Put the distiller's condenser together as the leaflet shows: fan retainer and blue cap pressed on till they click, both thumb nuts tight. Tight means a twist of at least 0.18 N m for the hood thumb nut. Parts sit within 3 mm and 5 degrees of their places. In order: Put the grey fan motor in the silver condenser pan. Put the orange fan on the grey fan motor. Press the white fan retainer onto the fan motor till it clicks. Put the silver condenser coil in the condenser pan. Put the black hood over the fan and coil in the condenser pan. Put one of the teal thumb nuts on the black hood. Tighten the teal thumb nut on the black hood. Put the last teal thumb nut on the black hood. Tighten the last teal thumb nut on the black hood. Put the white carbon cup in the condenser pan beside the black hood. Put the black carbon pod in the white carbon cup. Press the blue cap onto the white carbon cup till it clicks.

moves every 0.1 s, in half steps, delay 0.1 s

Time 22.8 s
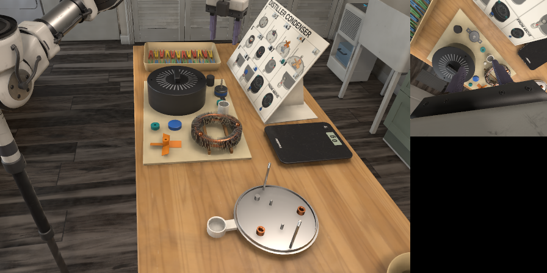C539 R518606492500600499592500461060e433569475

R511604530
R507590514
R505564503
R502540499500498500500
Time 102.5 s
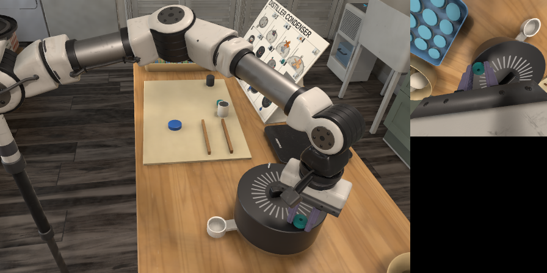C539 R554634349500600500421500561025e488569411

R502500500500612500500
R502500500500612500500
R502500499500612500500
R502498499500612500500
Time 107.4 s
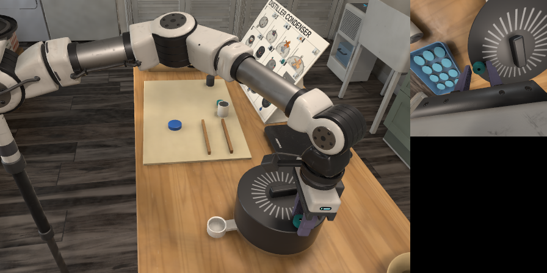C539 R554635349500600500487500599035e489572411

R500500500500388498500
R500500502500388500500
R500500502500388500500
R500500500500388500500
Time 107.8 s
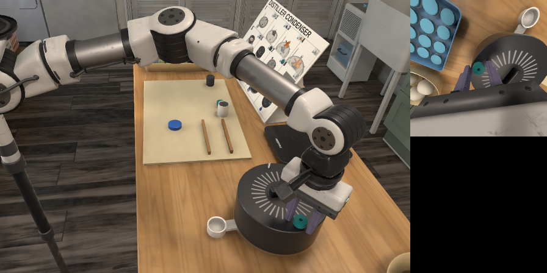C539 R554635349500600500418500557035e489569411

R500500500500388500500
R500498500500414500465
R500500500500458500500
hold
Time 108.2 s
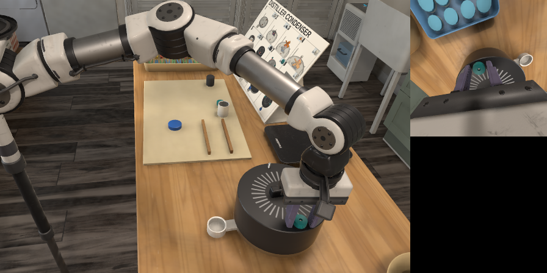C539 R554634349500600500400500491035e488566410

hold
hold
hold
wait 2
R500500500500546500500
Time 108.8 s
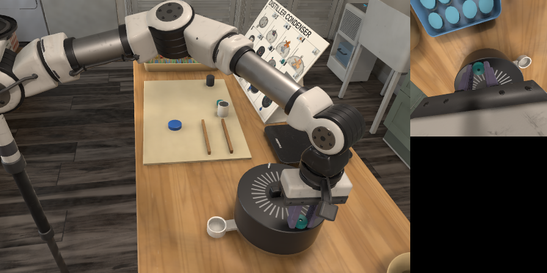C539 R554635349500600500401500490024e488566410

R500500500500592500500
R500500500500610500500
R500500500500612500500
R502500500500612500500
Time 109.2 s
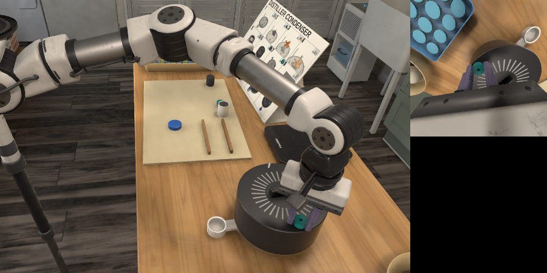C539 R554635349500600500414500551024e488568410

R502500500500612500500
R502500500500612500500
R502500500500612500500
R502500499500612500500
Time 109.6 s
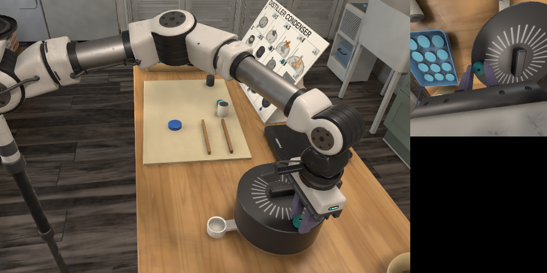C539 R554635349500600500481500598024e489571411

R502500499500612502500
R502500499500612502500
R502500499500612500500
R502500499498612500500
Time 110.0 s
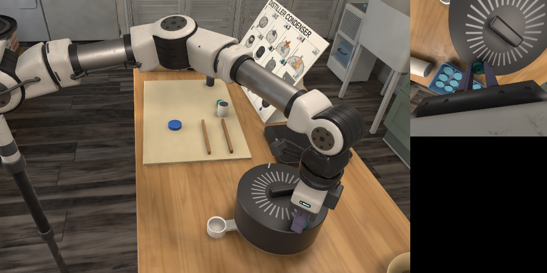C539 R554635350500600501560500580024e489573412

R502500499498612500500
R500500498500612500500
R500498498500612502500
R500498498500612502500
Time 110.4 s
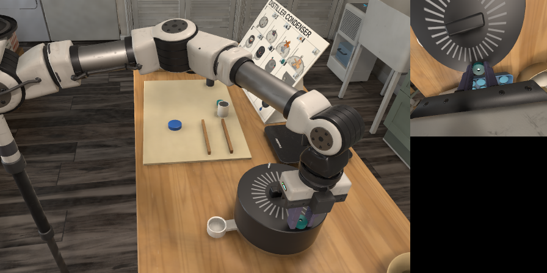C539 R554635350500600501600499510024e489575412

R500498498500612502500
R500498498500612502500
R500498498500612502500
R500498498500612502500
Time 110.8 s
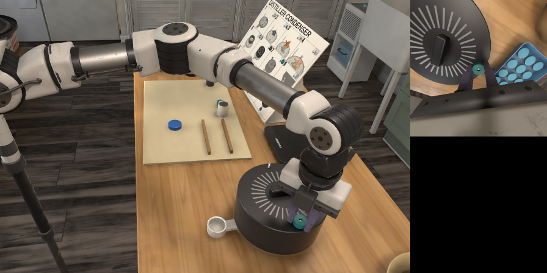C539 R554635350501600500574500433024e489577413

R500498498500612502500
R500498498500612502500
R500498498500612500500
R500498498500612500500
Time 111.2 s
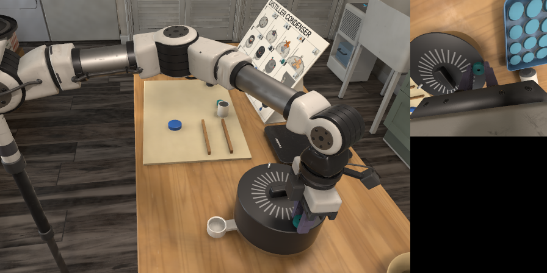C539 R554635350500600500500500400024e490579413

R500498498500604500500
R500498498500566500500
R500498498500524500500
R500498498500504500500
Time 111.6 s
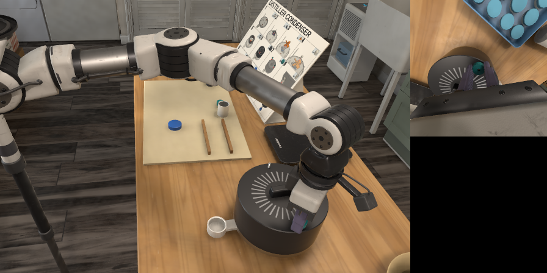C539 R554635350500600500443500418024e490580413

hold
R500498498500500500514
R500498498500500500511
hold
R500500500
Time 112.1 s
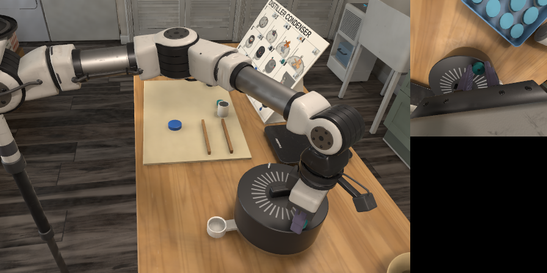C539 R554635349500600500442500418034e490580413

R500502500500490500500
R500500500500452500500
R500500500500412500500
R500500500500392500500
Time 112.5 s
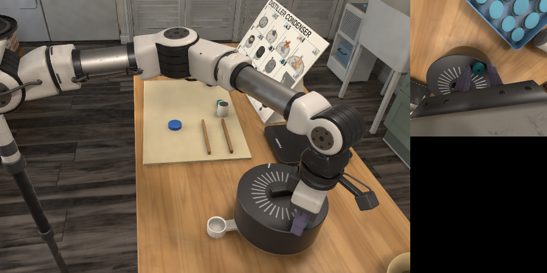C539 R554635349500600500455500410035e490579413

R500500500500388500500
R500500500500386500500
R500500500500386500500
R500500500500388500500
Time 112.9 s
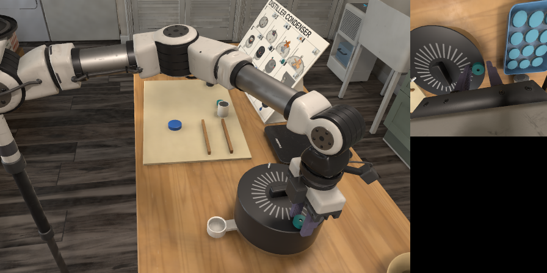C539 R554635349500600500535500406035e490578412

R500500500500388500500
R500500500500388500500
R500500500500388500500
R500500500500386500500
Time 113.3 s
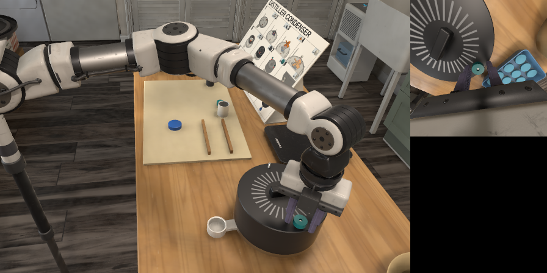C539 R554635349500600500593500464035e490576412

R500500500500386500500
R500500500500388500500
R500500502500388500500
R500500500500388500500
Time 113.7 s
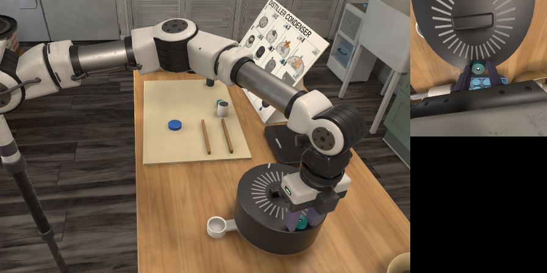C539 R554635349500600500589500545035e489575412

R500500500500388500500
R500500500500388498500
R500500500502386500500
R498500500500386500500
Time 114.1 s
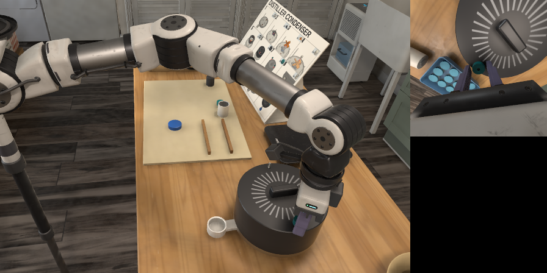C539 R554635349500600500526500597035e489573412

R500500500500388500500
R500500502500388500500
R500500500500388500500
R500500500502388500500
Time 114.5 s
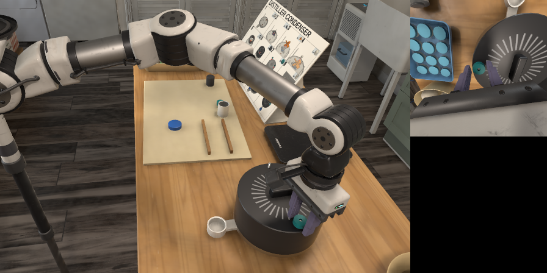C539 R554635349500600500445500584035e489570411

R500498500502386500500
R500500500500386500500
R500500500500396500465
R500500502500434500500
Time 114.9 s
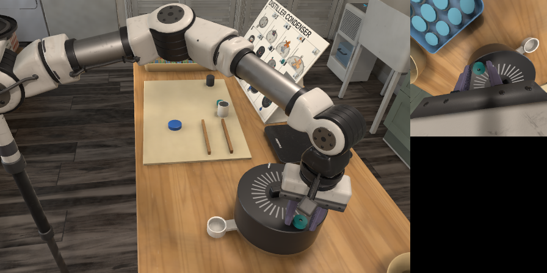C539 R554635349500600500401500514035e488567410

R500500500500476500500
hold
hold
hold
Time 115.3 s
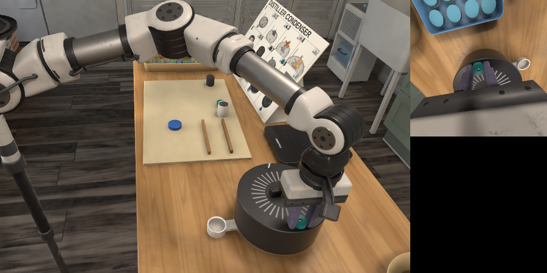C539 R554635349500600500401500485025e488566410

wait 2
R500500500500548500500
R500500500500596500500
R500500500500614500500
R500500500500616500500
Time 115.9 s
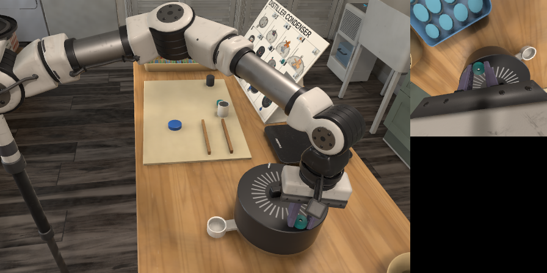C539 R554635349500600500402500520025e488567410

R500500500500616500500
R500500500500616500500
R500500500500616500500
R500500498500616500500
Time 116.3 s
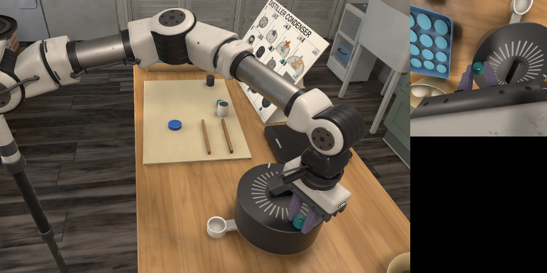C539 R554635349500600500451500587025e489570411

R500500498500616500500
R500500498500616502500
R502500499500616502500
R500500498500616502500
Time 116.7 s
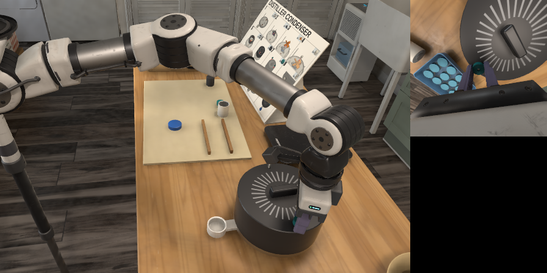C539 R554635350500600500535500594025e489573412

R500500498498616500500
R500500498498616501500
R500500498500616502500
R500500498500616502500
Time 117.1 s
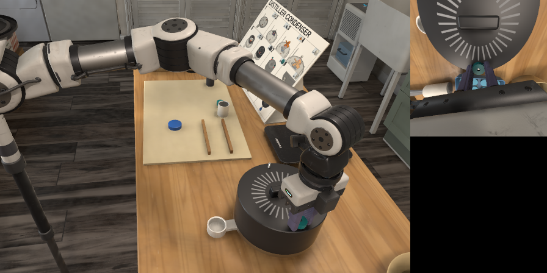C539 R554635350500600501594499535025e489575412

R500500498500616502500
R500500498500616502500
R500500498500616502500
R500500498500614502500
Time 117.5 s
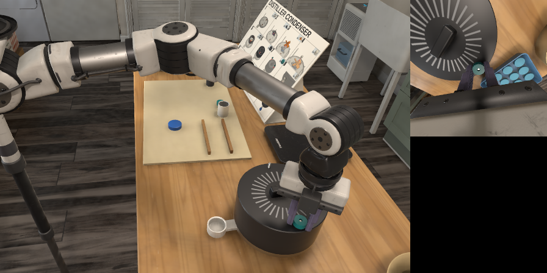C539 R554635350501600500587499451025e489577413

R500500498500600502500
R500500498500584502500
R500500498500570502500
R500500498500560500500
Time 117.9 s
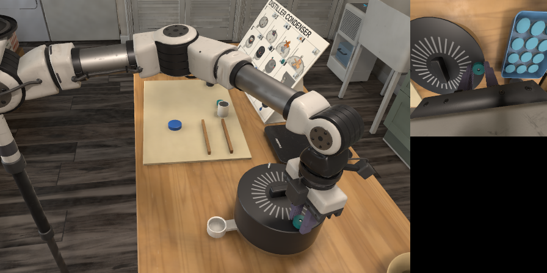C539 R554635350500600500531500405025e490578413

R500500498500550500500
R500500498500540500500
R500500498500530500500
R500500498500524500500
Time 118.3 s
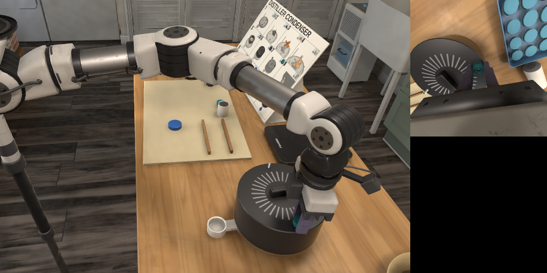C539 R554635350500600500495500400025e490579413

hold
R500500498500506500500
hold
hold
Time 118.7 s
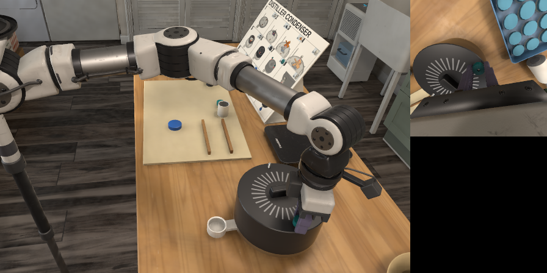C539 R554635350500600500485500401024e490579412

R500500498500502500514
hold
hold
hold
hold
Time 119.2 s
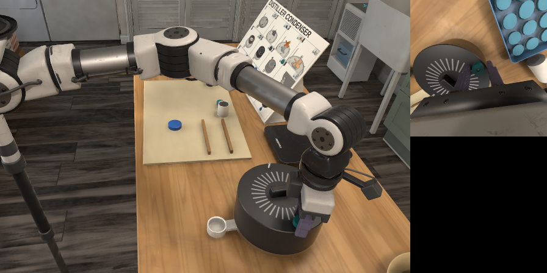C539 R554635349500600500483500401038e490579412

R500500502
hold
hold
hold
R500484500
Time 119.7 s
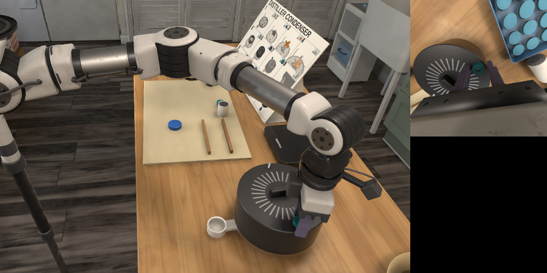C539 R554635349500600500483500401038e490579412

R499466504
R496448517500498500500
R490442539500496500500
R484458574500488500500
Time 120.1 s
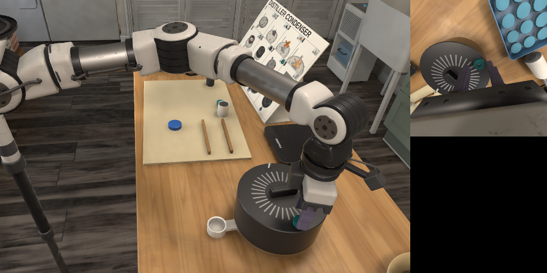C539 R553629351500600500484500401038e489576413

R475480603500478500503
R471492618500464500500
R470496620500452500500
R470500620500444502500
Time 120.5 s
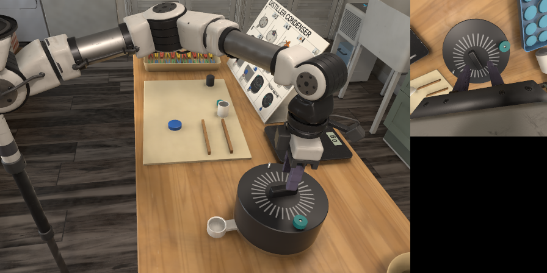C539 R549622371501600500500500400038e482572431

R470502620500438502500
R470500620500436502500
R471500618500438500500
R471500618500438500500
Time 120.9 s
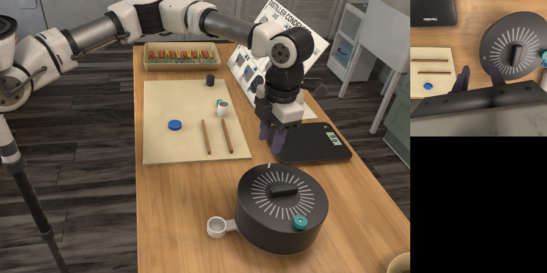C539 R542623397500600500544500410041e469570450

R472500621500438502500
R472500621501438502500
R470500620502438500500
R471504618500438500500
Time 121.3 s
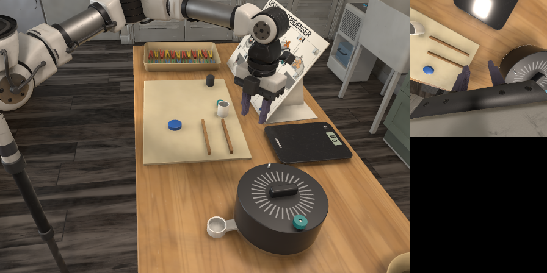C539 R536623423500600500580500439041e455569463

R470506620500438500500
R471512618500438500500
R471518618500440500500
R473526617501446502500
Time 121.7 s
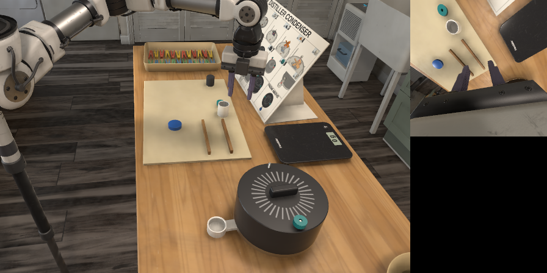C539 R529624448501600500598499482041e441569471

R474534613501456502500
R474550605500472500500
R475562593500484498500
R483568568
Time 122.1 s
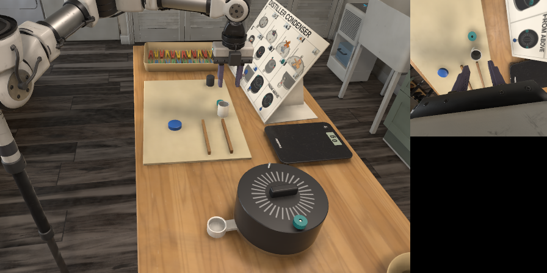C539 R523631473500600500599500515041e433573475

R490566539502498500500
R495552519
R499534506
R500516502
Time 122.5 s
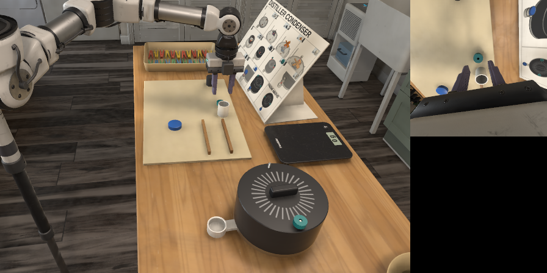C539 R520645483500600500598500518041e431580477

hold
hold
hold
hold
R500516502
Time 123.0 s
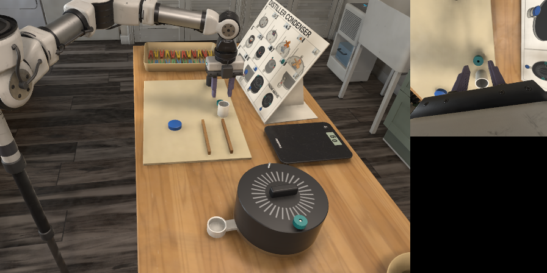C539 R520647483500600500598500518041e431581477

R500532502
R500542502
R500542500
R500526500
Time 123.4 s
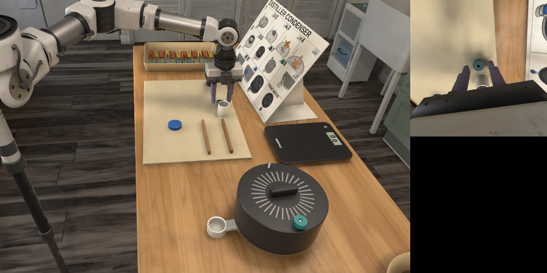C539 R520654484500600500598500518041e431584478

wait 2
R500500500500500500460
R500500500500500500460
R500500500500500500460
hold
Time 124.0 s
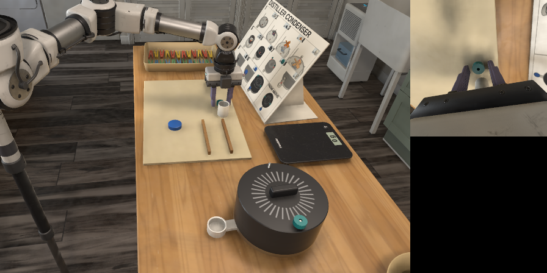C539 R520656484500600500598500518041e431585478

R500500500500500500465
hold
hold
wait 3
R500484500
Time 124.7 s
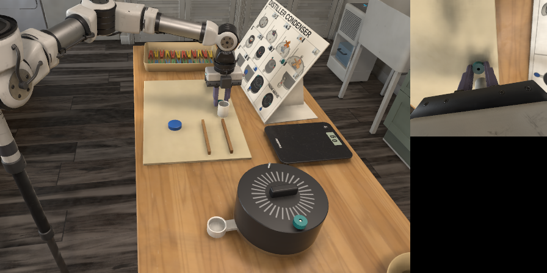C539 R520656484500600501598500518024e431585478

R500466500
R501442496
R503426486
R509414465500498500500
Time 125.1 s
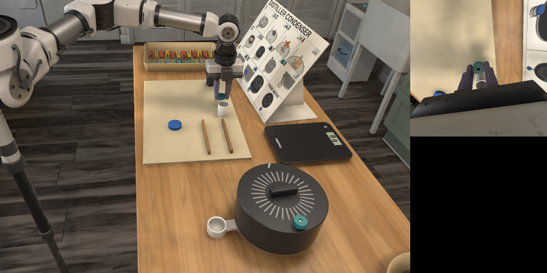C539 R520647483500600501598500518024e431582477

R515412440500492500500
R521426415500480500500
R527446398498468501500
R530466388498460501500
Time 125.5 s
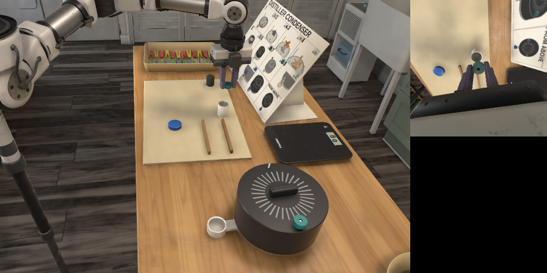C539 R524630468500600501596499528025e433572475

R529480383500454500500
R529492382500452500500
R529496382500452500500
R529500382500452500500
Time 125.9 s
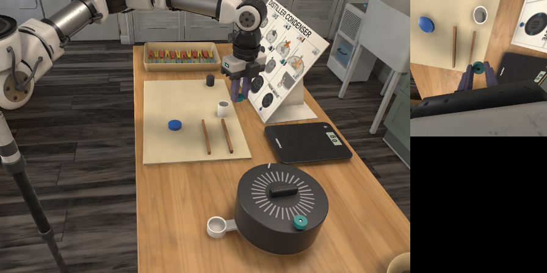C539 R530626443500600500581500559025e443567470

R529500382500452500500
R531500384498452500500
R531500384499452498500
R528502385500456498500
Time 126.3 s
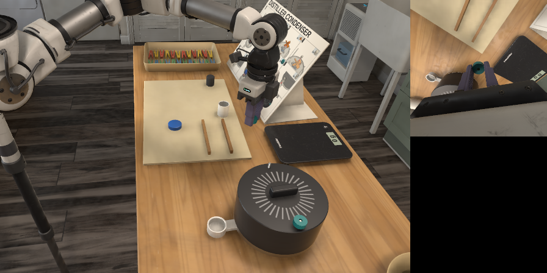C539 R537626418500600500555500584025e456564460

R528502387500460500500
R524502403500472500500
R519502422500484500500
R513500448
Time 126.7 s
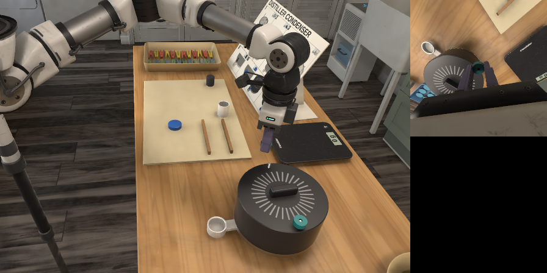C539 R543627395500600501532500595024e468562448

R508502467
R504502484
hold
hold
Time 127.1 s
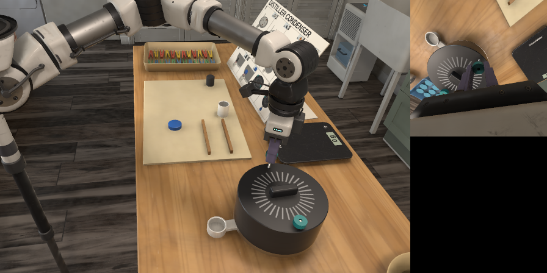C539 R544627389500600500531500595024e473563442

R500500502500498500500
hold
R500500500
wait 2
R502502500
R502506500
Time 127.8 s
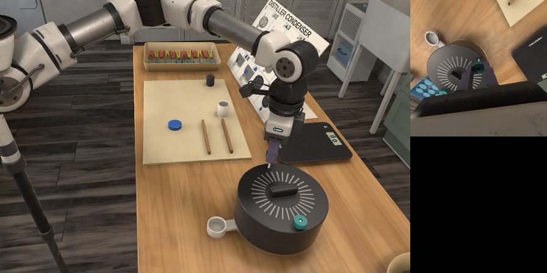C539 R544627389500600500530500595024e473563443

R502510500
R500512500
R500510498
R502510499
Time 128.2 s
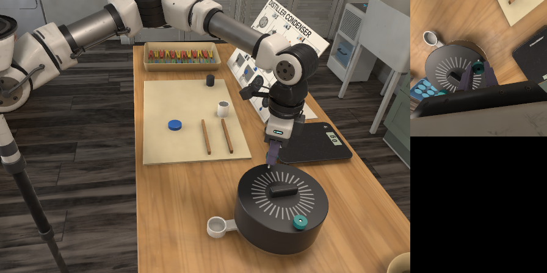C539 R545629389500600500530500595024e473564442

R502510500
R500512500
R500512500
R500510500
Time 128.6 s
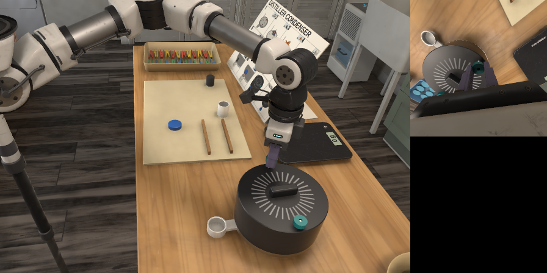C539 R545631389500600500530500595024e473565442

R500512500
R500516500
R500518500
hold
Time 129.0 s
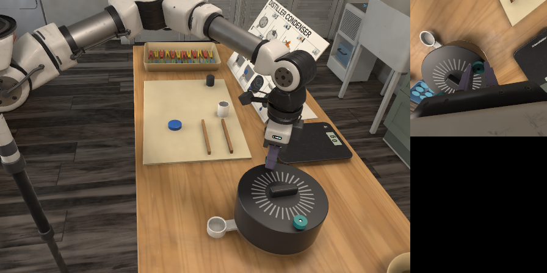C539 R545632389500600500530500595024e474565442

hold
hold
hold
hold
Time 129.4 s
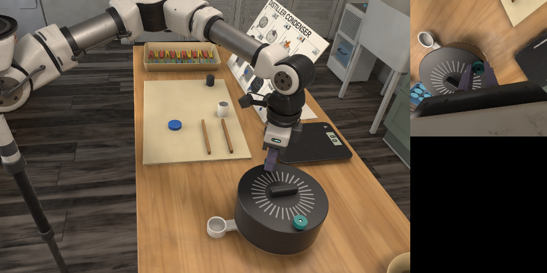C539 R545634389499600500530500595024e474566443

hold
R500500498499546498500
R500500498498592500500
R500500498498612500500
